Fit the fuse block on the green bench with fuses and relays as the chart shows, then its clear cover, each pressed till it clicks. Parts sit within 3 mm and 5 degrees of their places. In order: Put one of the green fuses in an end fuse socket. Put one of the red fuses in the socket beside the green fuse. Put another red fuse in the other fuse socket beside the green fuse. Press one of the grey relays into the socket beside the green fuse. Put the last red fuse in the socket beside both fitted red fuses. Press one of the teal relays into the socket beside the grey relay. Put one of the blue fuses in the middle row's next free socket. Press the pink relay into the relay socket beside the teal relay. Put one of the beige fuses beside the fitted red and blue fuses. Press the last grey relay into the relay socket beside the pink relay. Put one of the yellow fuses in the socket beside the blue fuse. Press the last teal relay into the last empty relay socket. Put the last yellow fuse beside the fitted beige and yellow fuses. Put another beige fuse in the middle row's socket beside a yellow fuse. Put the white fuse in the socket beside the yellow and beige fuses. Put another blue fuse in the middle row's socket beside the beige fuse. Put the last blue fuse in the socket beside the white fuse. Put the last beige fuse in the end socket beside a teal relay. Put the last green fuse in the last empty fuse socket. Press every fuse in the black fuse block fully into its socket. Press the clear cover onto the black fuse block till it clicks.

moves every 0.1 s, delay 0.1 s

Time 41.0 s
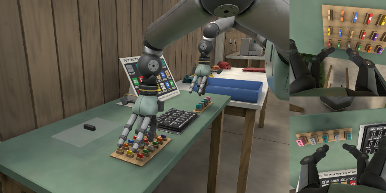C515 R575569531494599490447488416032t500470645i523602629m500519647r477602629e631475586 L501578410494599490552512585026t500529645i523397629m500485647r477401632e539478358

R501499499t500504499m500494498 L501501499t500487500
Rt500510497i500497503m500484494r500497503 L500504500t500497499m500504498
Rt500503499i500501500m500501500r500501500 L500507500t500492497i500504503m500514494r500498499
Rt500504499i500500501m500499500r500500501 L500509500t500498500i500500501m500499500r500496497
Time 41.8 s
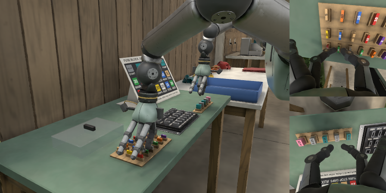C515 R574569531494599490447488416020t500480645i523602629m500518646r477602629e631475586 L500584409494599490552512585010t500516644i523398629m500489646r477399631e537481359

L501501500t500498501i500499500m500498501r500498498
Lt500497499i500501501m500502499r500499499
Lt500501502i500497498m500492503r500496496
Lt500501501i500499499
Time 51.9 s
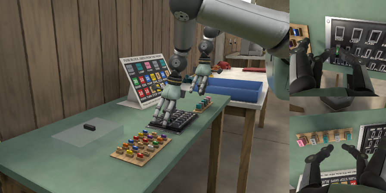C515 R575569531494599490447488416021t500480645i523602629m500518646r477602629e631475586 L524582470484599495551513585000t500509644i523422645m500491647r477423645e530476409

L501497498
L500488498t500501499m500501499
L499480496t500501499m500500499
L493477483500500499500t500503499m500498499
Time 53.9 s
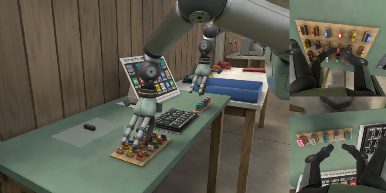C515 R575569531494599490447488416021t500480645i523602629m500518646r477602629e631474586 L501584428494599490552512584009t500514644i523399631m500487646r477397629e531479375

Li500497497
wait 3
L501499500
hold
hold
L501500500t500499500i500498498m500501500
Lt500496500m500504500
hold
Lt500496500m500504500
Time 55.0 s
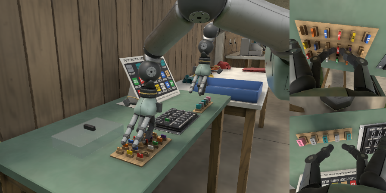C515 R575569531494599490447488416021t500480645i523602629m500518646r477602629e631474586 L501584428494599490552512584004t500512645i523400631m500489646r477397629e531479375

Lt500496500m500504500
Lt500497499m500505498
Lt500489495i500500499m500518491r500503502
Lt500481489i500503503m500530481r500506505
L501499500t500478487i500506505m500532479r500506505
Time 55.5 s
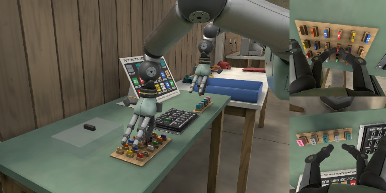C515 R575569531494599490447488416021t500480645i523602629m500518646r477602629e631474586 L501584428494599490552512584001t500510645i523400632m500491646r477398630e531479375

L501495500i500506505m500532480r500506505
L502489500i500506504r500506505e502492503
L505481504i500505504r500507505
L510475510500500501500t500480489i500504502r500507505
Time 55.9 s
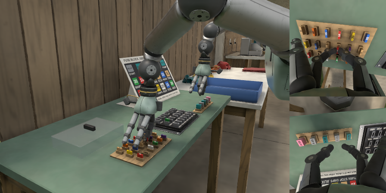C515 R575569531494599490447488416021t500480645i523602629m500518646r477602629e631474586 L501581429494599490552512584000t500508644i523409638m500492645r477406636e532476375

L519475519501500502500i500505503
L527479527502500503500r500505503
L532485533502500504500i500506503
L533491534502500504500
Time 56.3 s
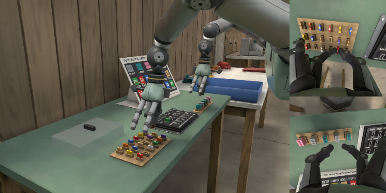C515 R575569531494599490447488416021t500480645i523602629m500518646r477602629e631474586 L510572438490599492552512585000t500508644i523413641m500492645r477413641e533471380

L533496535502500503500i500504502r500503501e498492528
L533500534502500503500i500504502r500503501
L532504533503500504500
L530509531503500503500i500504502r500505502
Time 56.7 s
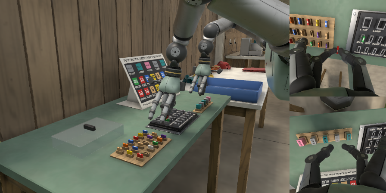C515 R575569531494599490447488416021t500480645i523602629m500518646r477602629e631474586 L524570454484599495551513585000t500508644i523419644m500492645r477417643e532468393

L523512524502500502500
L515513516
L508512508501500501500
L504510502
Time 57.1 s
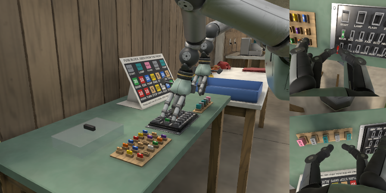C515 R575569532494599490447488416021t500480645i523602629m500518646r477602629e631474586 L533576464481598497551513585000t500508644i523422645m500492645r477421644e531471403

L502506499
hold
hold
hold
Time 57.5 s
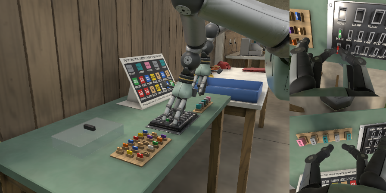C515 R575569531494599490447488416021t500480645i523602629m500518646r477602629e631474586 L533578464480598497551512585000t500508644i523422645m500492645r477421644e531472404

hold
hold
L500499498
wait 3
L501502500497500495500
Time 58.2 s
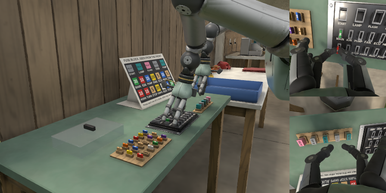C515 R575569531494599490447488416021t500480645i523602629m500518646r477602629e631475586 L533578464480598497551512585000t500508644i523422645m500492645r477421644e531472403

L501504501495500491500
L501504501496500493500
L501503499
L501502498
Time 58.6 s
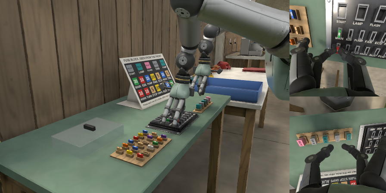C515 R575569532494599490447488416021t500480645i523602629m500518646r477602629e631475586 L533580464489599492552512585000t500508644i523422645m500492645r477421644e530474406

L502501498
L503501498
L504502498
L503502498498500496500
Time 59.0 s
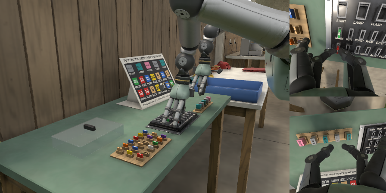C515 R575569531494599490447488416021t500480645i523602629m500518646r477602629e631474586 L534580464489599492552512585000t500508644i523422645m500492645r477421644e530474406

L501502499495500491500
L499503500494500490500e500503513
L499504501495500492500
L500506500
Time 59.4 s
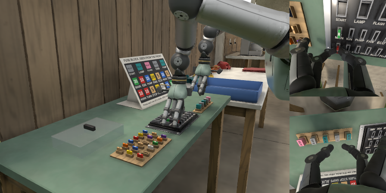C515 R575569532494599490447488416021t500480645i523602629m500518646r477602629e631474586 L533581464500599486553512584000t500508643i523422645m500492645r477421644e530475410

L501509499
L501508499500500499500
hold
hold
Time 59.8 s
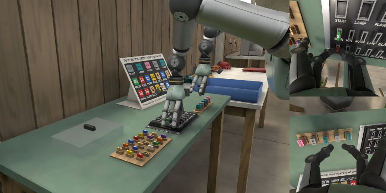C515 R575569531494599490447488416021t500480645i523602629m500518646r477602629e631474586 L533582464502599484553512584000t500508643i523422645m500492645r477421644e530476410

R500500499 L502503499t500485492m500525486r500501501
R500501498 L502501499t500495498m500509497r500501500
R500502498 L501500499t500501500m500501500r500500499
R501501498 L501497498m500500499r500499500
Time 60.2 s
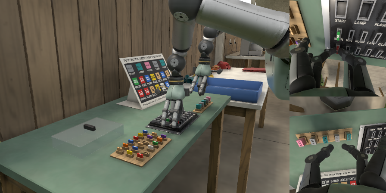C515 R575570531494599490447488416021t500480645i523602629m500518646r477602629e631475586 L533582465502599484553512584000t500509643i523422645m500491646r477422645e530476410

R502501498 L501488498t500501500m500500499r500499500
R502502498 L497478496m500500499e507482496
R502502498 L485476487501500501500t500501500m500499500e510475488
R502502498 L472481477501500502500t500503500i500488494m500497501r500489494e507481479
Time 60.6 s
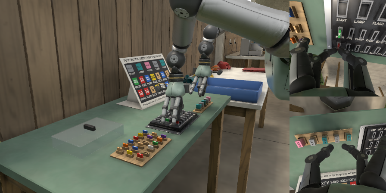C515 R575571531494599490447488416021t500480645i523602629m500518646r477602629e631475586 L532576463502599485553512584001t500510644i523422645m500491645r477421644e532469407

R501503498 L464488471501500502500t500504501i500483490r500486492
R500504498 L461494469502500502500i500483489r500486492
R500504498 L460499468502500503500i500490492m500498501r500487491
R500504498 L460501468501500503500r500489492e497509475
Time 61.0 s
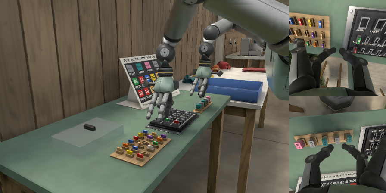C515 R575573530494599490447488416021t500480645i523602629m500518646r477602629e630476586 L516571451499599487553512584007t500513644i523408638m500488646r477407637e533467394

R501505498 L462504469501500503500e497511479
R501505499 L464509472501500503500t500501500r500495496e497511484
R501505499 L468513474501500503500e497511488
R500505499 L473517477e495515489
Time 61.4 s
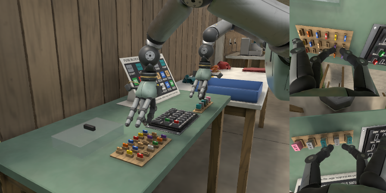C515 R575575530494599490447488416021t500480645i523602629m500518646r477602629e629477586 L498574438495599489552512584009t500514645i523407637m500487647r477398630e532471386

R501505499 L484520486e494517494
R501506499 L494520495501500501500
R502509499 L499514499
R502511499 L501508500500500501500e496511501
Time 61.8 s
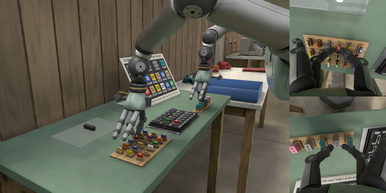C515 R575577530494599490447488416021t500480645i523602629m500518646r477602629e628478586 L492582433494599490552512584009t500514645i523407637m500487647r477397629e530477384

R501509499
R500505499
hold
hold
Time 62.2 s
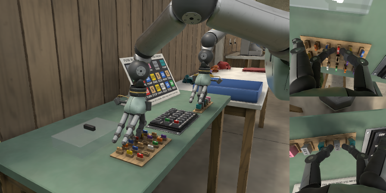C515 R575582530494599490447488416021t500480645i523602629m500518646r477602629e626480586 L492585433494599490552512584009t500514645i523407637m500487647r477397629e529479383

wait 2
Lt500499500i500491492m500502500
Lt500496500m500505500
hold
Lt500496500m500505500
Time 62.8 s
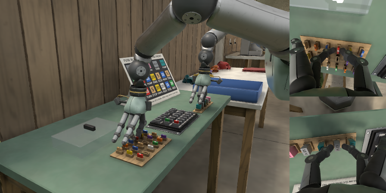C515 R575581530494599490447488416021t500480645i523602629m500518646r477602629e626480586 L492584433494599490552512584005t500513645i523403634m500490647r477397629e529479383

Lt500501500m500505500
Lt500493497i500496497m500513494r500501501
L501500499t500484492i500499499m500524486r500504503
Lt500476487i500503502m500532478r500507506
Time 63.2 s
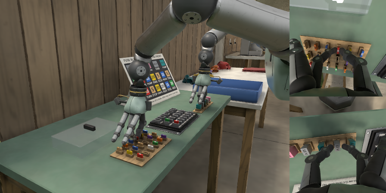C515 R575581530494599490447488416021t500480645i523602629m500518646r477602629e626480586 L492584433494599490552512584001t500512645i523401633m500494647r477398630e529479383

L501498499i500507505r500507506
L501493500i500506505r500506505
L502488501i500507505r500506505
L506480505i500507504r500506504
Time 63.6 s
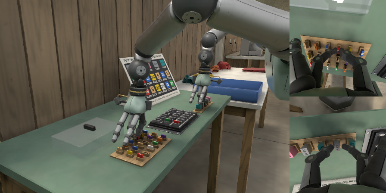C515 R575581530494599490447488416021t500480645i523602629m500518646r477602629e626480586 L492583434494599490552512584000t500510644i523406637m500494646r477405636e530478383

L512475512500500501500
L521476524501500503500i500506503r500503502
R501500500 L530481534502500503500i500507504r500505503
L535486540502500503500
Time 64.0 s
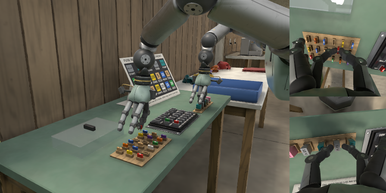C515 R575581529494599490447488416021t500480645i523602629m500518646r477602629e626480586 L499573441491599491552512585000t500510644i523414641m500494646r477411639e531472386

L536491542502500504500i500507503
L537496541503500504500i500504502r500503502e500494530
L539500541503500503500e501495533
L535504538502500503500
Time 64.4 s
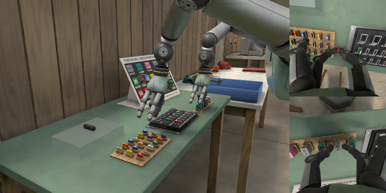C515 R575582530494599490447488416021t500480645i523602629m500518646r477602629e626480586 L514570460485599494551513585000t500510644i523421645m500494646r477415642e532469398

L531508535502500503500i500501500r500500499
L524511527502500502500
L517513518502500501500
L509513509r500504502
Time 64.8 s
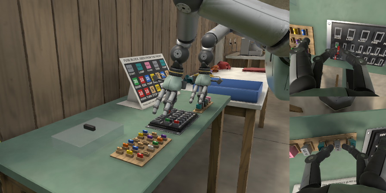C515 R575582530494599490447488416021t500480645i523602629m500518646r477602629e626481586 L527574474481598497550513585000t500510644i523423645m500494646r477416642e532472411

L504512502r500506503
L502507499
hold
hold
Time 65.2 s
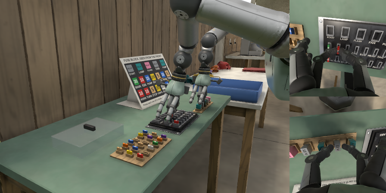C515 R575582530494599490447488416021t500480645i523602629m500518646r477602629e626481586 L528579476481598497550512586000t500510644i523422645m500494646r477421645e531474413

hold
Rt500503500m500497500 L500502498500501501500
R501498499t500505500m500495500 L500504498
L500504498500500500500
Rt500505500m500495500 L501502498
